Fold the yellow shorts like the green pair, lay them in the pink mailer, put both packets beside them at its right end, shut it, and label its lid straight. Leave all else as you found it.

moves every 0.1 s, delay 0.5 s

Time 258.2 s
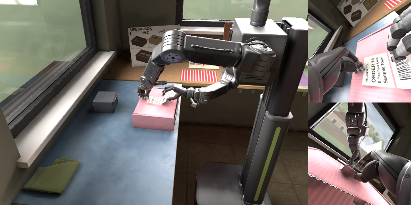C532 R513661528419557514445418519017t512524604i518553605m503553605r489554602l477556592e612660575 L488666533499600505531505405000t511444595i517467602m503462602r490459602l477456591e518571462

Rt500499501 L524496496
L527498496e502490499
Rt500499500 L525501496
Rt500499500 L521505497
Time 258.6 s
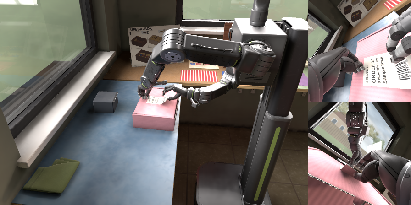C532 R513661528419557514445418519015t513525604i518553605m503553605r489554602l477556592e612660575 L489665533499600505531505405000t511444595i517465602m503461602r490458602l477456591e518570462

L515507498
Rt500499500 L510507499
Rt500499500 L506505500
Rt500499500
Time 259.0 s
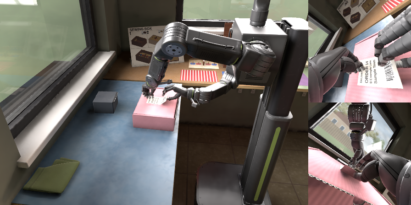C532 R513661528419557514445418519016t513525605i518553605m503553605r489554602l477556592e612660575 L496664532498600505531506405000t511444595i517465602m503461602r490458602l477456591e519565463

hold
hold
L502502499
L502504499
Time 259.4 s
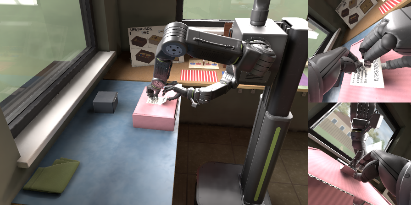C532 R513661528419557514445418519017t513524605i518553605m503553605r489554602l477556592e612660575 L501666532498600505531505405000t511444595i517465602m503462602r490458602l477456591e519565462

L502505499
L501506499
hold
L502506499
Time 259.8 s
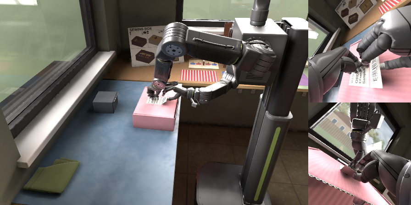C532 R513661528419557514445418519018t513523605i518553605m503553605r489554602l477556592e612660575 L501666532498600505531505405000t511444595i517466602m503462602r490458602l477456591e519565462

Rt500501500 L502507499
hold
hold
hold
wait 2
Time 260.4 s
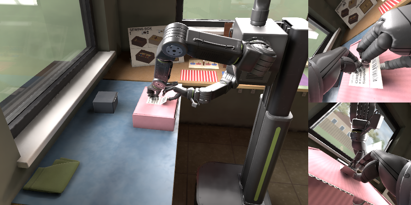C532 R513661528419557514445418519018t513523605i518553605m503553605r489554602l477556592e612660575 L501666532498600505531506405000t511444595i517466602m503462602r490458602l477456591e519566462

hold
Rt499500500
hold
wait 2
R501500500
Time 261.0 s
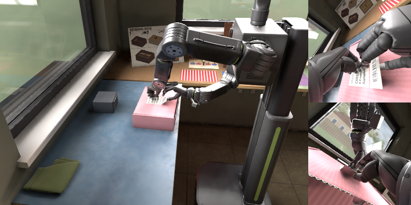C532 R513661528419557514445418519017t513523605i518553605m503553605r489554602l477556592e612660575 L501666532498600505531506405000t511444595i517466602m503462602r490459602l477456591e519566462

R503500499t499501499
R504500499
R505500498 L502506498
R506499498
R507499498
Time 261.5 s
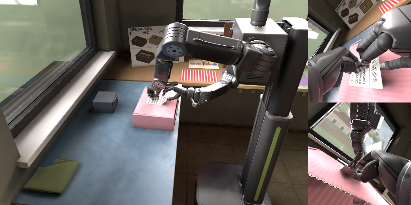C532 R513661528419557514445418519018t513523605i518553605m503553605r489554602l477556592e612660575 L501666532498600505531506405000t511444595i517466602m503462602r490459602l477456591e519566462

R508499498
R509498498t500502500
R509498498 L501506499
R509498499
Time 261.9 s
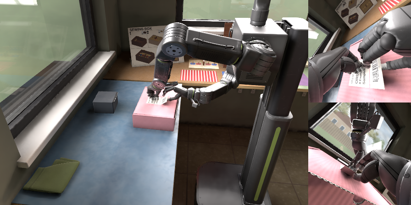C532 R514661528419557514445418519018t512522604i518553605m503553605r489554602l477556592e612660575 L501666532498600505531506405000t511444595i517467602m503462602r490459602l477456591e519566462

hold
Rt500502499
hold
hold
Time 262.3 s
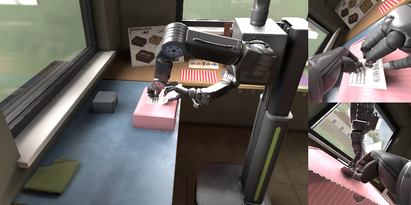C532 R515662528419557514445418518018t512522605i518553605m503553605r489554602l477556592e614660575 L501666532498600505531505405000t511444595i517467602m503462602r490459602l477456591e519566462

Rt500501500 L501507499
hold
hold
hold
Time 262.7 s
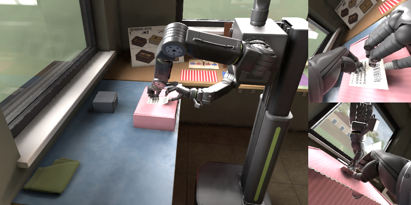C532 R517661528419557514445418518017t513523605i518553605m503553605r489554602l477556592e615660575 L501666532498600505531505405000t511444595i517468601m503462601r490460601l477456591e519566463

R499501499
hold
hold
hold
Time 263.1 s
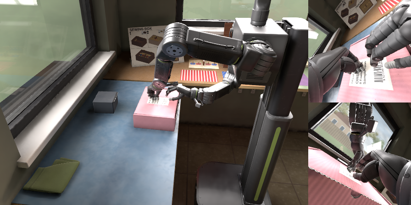C532 R518661528419557514445418518016t513525604i518553605m503553605r489554602l477556592e615660575 L501666532498600505531506405000t511444595i517468601m503462601r490460601l477456591e519566463

hold
R503499499
R506498499
R511497498
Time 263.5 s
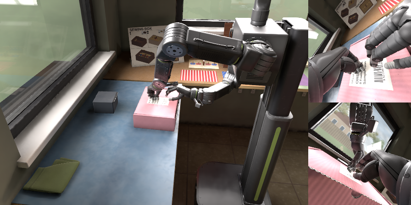C532 R517661527419557514445418518015t513525604i518553605m503553605r489554602l477556592e615660575 L501666532498600505531505405000t511444595i517468601m503462601r490460601l477456591e519566463

R515496497
R521497496501499500500
R526499495
R529502495503498501500
R531505496505497502500
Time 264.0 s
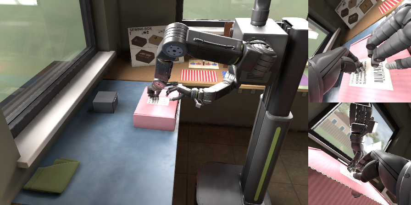C532 R518661527419557514445418519015t513525604i518553605m503553605r489554602l477556592e615660575 L501666532498600505531505405000t511444595i517468601m503462601r490460601l477456591e519566463

R529508496506497503500
R526510496506497503500
R520514497e507498509
R515517498
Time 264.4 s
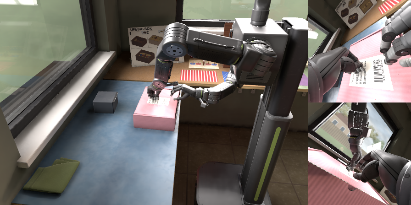C532 R525660526419557514445418517015t513525604i518553605m503553605r489554602l477556592e619659575 L501666532498600505531505405000t511444595i517468601m503462601r490460601l477456591e519566463

R509522499
R505526499
R501526499
R498524499e500501495
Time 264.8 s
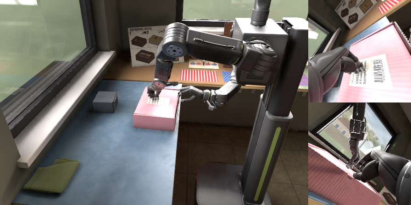C532 R534663525417554515447416511015t513525604i518553605m503553605r489554602l477556592e625658578 L501666532498600505531505405000t511444595i517468601m503462601r490460601l477456591e519566463

R497519500e503501493
R497514500
hold
R499504500
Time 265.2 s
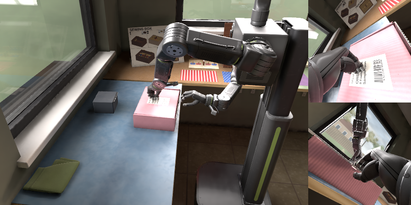C532 R537669524417553515448415509015t513525604i518553605m503553605r489554602l477556592e626658580 L501666532498600505531505405000t511444595i517468601m503462601r490460601l477456591e519566463

hold
hold
hold
hold
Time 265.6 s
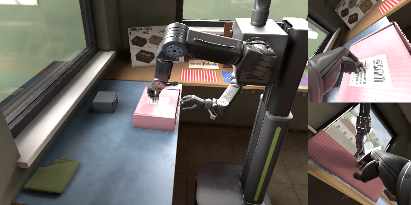C532 R536675524417553515448415509015t513525604i518553605m503553605r489554602l477556592e626658578 L501666532498600505531505405000t511444595i517468601m503462601r490460601l477456591e519566463

L501506498
L501504498
hold
hold
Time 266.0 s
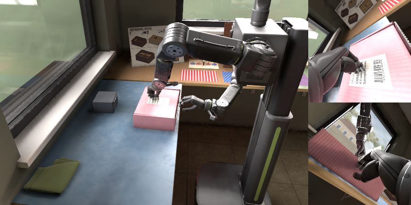C532 R536676524417553515448415509015t513525604i518553605m503553605r489554602l477556592e626658578 L501666532498600505531505405000t511444595i517468601m503462601r490460601l477456591e519566463

L501503499
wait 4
R500500500
R499500500
R497500501
R496500501
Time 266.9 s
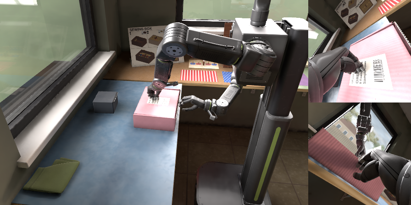C532 R536676524417553515447415509015t513525604i518553605m503553605r489554602l477556592e626658578 L501666532498600505531505405000t511444595i517467602m503462602r490459602l477456591e519566462

R493500501
R491500502
R489501502m501502501
R488501503
R488501503i500502500 L501504499
R488500503
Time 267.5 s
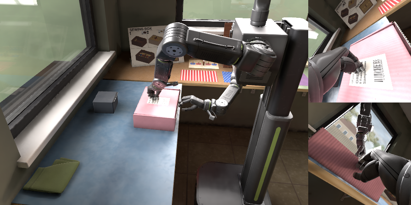C532 R535676524417553515447415509015t513525604i518553605m503553604r489554602l477556592e626658578 L501666532498600505531505405000t511444595i517467602m503462602r490459602l477456591e519566462

R487500503m500503502
R486500503i500503501m500504502
R486501503
R487501503i500503501m500505502
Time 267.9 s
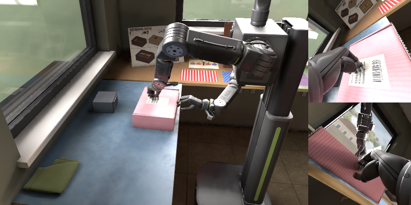C532 R532676525417553515448415510014t513525604i518552605m504552604r489554602l477556592e624659577 L501666532498600505531505405000t511444595i517467602m503462602r490459602l477456591e519566462

R488500502
R488500502
R488500502i500503501m499505501
R489500503
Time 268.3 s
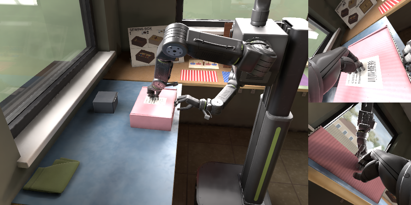C532 R529676526417553515448415510015t513525604i518553605m504552605r489554602l477556592e622659577 L501666532498600505531506405000t511444595i517467602m503462602r490459602l477456591e519566462

R490500502
R491500502
R492500501i501504500 L502503500
R493500501
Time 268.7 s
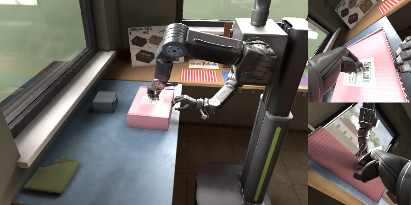C532 R525676526417553515448415509015t513525604i518553605m504553605r489554602l477556592e620659577 L501666532498600505531506405000t511444595i517467602m503462602r490459602l477456591e519566462

Ri501504501
R496500501
Rm500505501
Ri500503501
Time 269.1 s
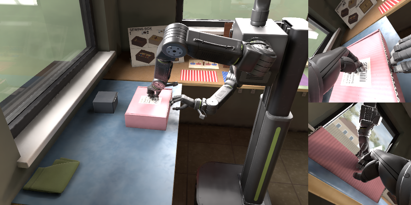C532 R523676527417553515448415509015t513525604i517553605m503553605r489554602l477556592e619659576 L501666532498600505531506405000t511444595i517467602m503462602r490459602l477456591e519566462

Rm500504501
Rm500504502
hold
R503499500 L501499500
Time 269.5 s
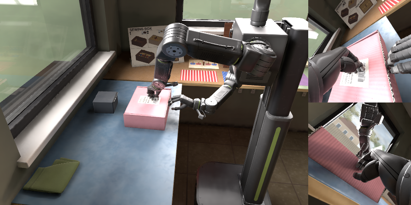C532 R522676527417553515448415509016t513525604i518554605m503554605r489554602l477556592e618660576 L501667532498600505531505405000t511444595i517467602m503462602r490459602l477456591e519566462

R508499499 L502494500
R514498499i499502500m500503501 L501488500
R519496499i499499500m500501500 L501482499
R522493500i500498499m500497498 L500478497
R520490502 L499478495
R517489504m500497499 L498481494
R513489506i500499500 L497485494
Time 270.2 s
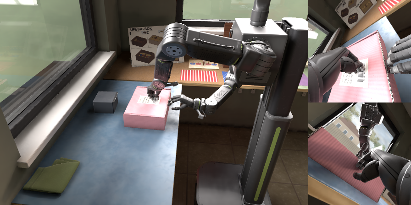C532 R522676527417553515447415510018t513525604i518556606m503556606r489554602l477556592e618660576 L501666532498600505531505405000t511444595i517466602m503462602r490458602l477456591e519566462

L498490495
hold
R502498501
hold
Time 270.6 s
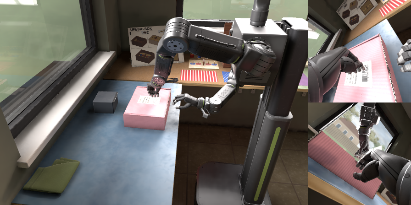C532 R528674527417554515447416509017t513525604i518554605m503555605r489554602l477556592e623659578 L501660531498600505531505405000t511444595i517466602m503462602r490458602l477456591e520560461

hold
hold
hold
hold
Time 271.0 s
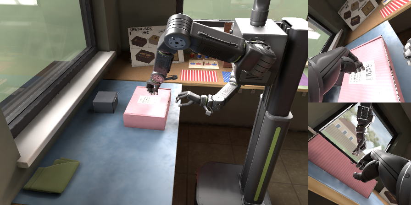C532 R531672528417554515447416509016t513525604i518553605m503554605r489554602l477556592e626658580 L500657529498600505531505405000t511444595i517466602m503462602r490458602l477456591e521557459

R502500500
hold
hold
R501499500
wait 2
R502498501t500494500i500506500m500506500r500506500l500506500 L500497497t505494496i499506496m500498500r499496501l499497501
R505496503t500488500i500512500m500512500r500510500l500511500 L498494493t501521509i501483505m499481505r499482504l496483503
R508492506t500484500i500516500m500515500r500515500l499516500 L496490486501500500500t498550512i501456505m498459506r498463502l497465498
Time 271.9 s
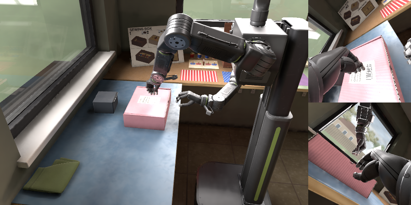C532 R531671528417553515447415509016t513525604i518553605m503554605r489554602l477556592e626658580 L500657529498600505531505405000t511444595i517466602m503462602r490458602l477456591e521557459

R511489509t500482500i500518500m500516500r500518500l500514500 L494488480501499500500t501563509i500450502m500454504r500462499l500466495e502498473
R512487511501500501500t500482500i500518500m500518500r500519500l501514498 L493486476502499501500t499556505i500458498m500469500r502475497l503476493
R512486513t500482500i500517500m500518500r500517500l501512496 L493485473t503529496i499482496m502484497r502486497l503488495
R510485513t500486499i500512499m500515500r500514500l500512494 L494485473502499501500r501493498l502494497e507497466
R509486514i500507499l499508496 L493486473e508498466
R508486513 L494487474502498501500e508502465
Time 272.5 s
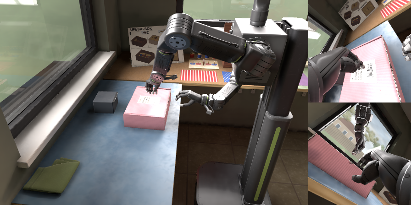C532 R532670529417553515447416509037t513515604i518564605m503565605r489564602l476567592e627657581 L500655528498600505531505405000t510451599i518454606m502446606r488439606l473438594e522557457

R507486514 L493486473502498501500e510510457
R506484516 L493485468502498501500
R506482518 L494483463503498500500e518531435
R506480520500499501500 L496483461504498500500e523536433
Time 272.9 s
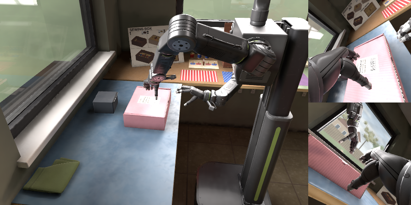C532 R536666533417553515448415509081t512492604i518587605m503586606r489586602l477583588e630655585 L497651520497600507532508406081t512508604i518413605m503412606r490412603l476414587e523555447

R505479522500498501500 L497483458504498501500e528539435
R504479524500497501500 L496484457505497502500e532538442
R504480525500497502500 L494484456505496502500e534535449
R504480526500497502500 L493486455506495503500
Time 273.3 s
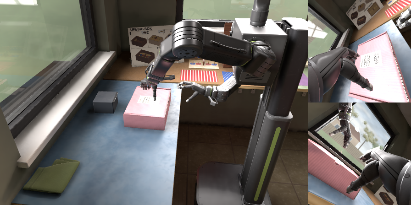C532 R538662538417553515448415509081t513490603i518588605m503590606r489590602l476588586e633653590 L494647511496599509535510407081t513510603i518411604m503411605r490410602l477412586e526558433

R504481526500496502500 L494487456506494503500
R504482523501496502500 L495489459506495503500
R503484520501496502500 L496491465505495502500
R503488516 L496493474504496502500
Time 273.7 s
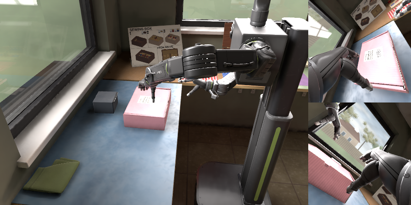C532 R539655544416553513448415508081t513490603i518588605m503590606r489590602l476588586e634649597 L493641499495599514537515408081t513510603i518411604m503411605r490410602l477412586e534569413

R502491511500498501500 L497495482
L498496490
R501497504 L500498495501499501500
R501499502
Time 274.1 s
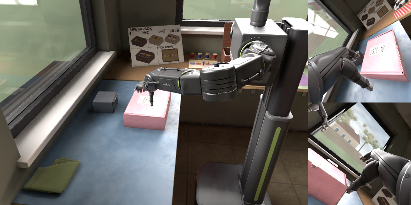C532 R540650552415551510449414505081t513490603i518588605m503590606r489590602l476588586e635642607 L490637485491598520541522412081t513510603i518411604m503411605r490410602l477412586e545577400

hold
L501499500500500500500
hold
hold
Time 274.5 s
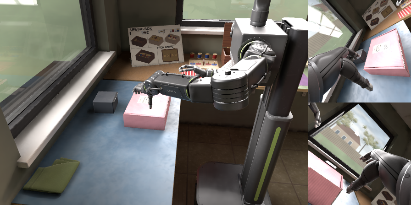C532 R541646556414550507450414504081t513490603i518588605m503590606r489590602l476588586e635638613 L489635478488597523544526414081t513510603i518411604m503411605r490410602l477412586e551579395

hold
hold
hold
hold
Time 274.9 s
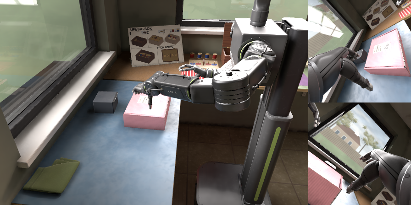C532 R541646556414550507450414504081t513490603i518588605m503590606r489590602l476588586e635637613 L489635478488596523544526414081t513510603i518411604m503411605r490410602l477412586e552580395

hold
hold
hold
hold
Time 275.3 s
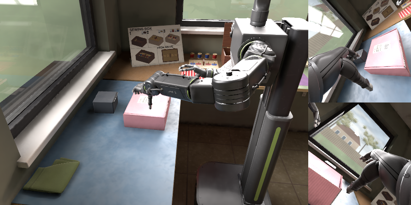C532 R541646556414550507450413504081t513490603i518588605m503590606r489590602l476588586e635637613 L489635478488597523544526414081t513510603i518411604m503411605r490410602l477412586e551580395

hold
hold
hold
hold
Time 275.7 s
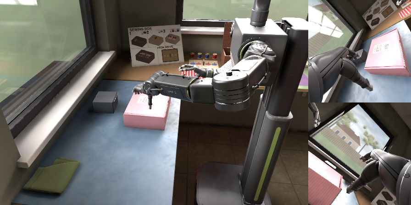C532 R541646556414550507450413504081t513490603i518588605m503590606r489590602l476588586e635637613 L489635478488597523544526414081t513510603i518411604m503411605r490410602l477412586e551580395

done
